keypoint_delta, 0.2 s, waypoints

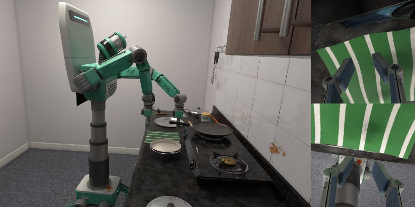R -37 525 1456, 0 100 -1, -10 -1 -99, 32. L 190 523 1458, -1 100 0, -9 0 -100, 31. Base. Camera 612, 1 23 97, 100 -5 0

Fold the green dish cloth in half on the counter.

R501502504498499503499500502 L500504496501499498501500498 B500500500
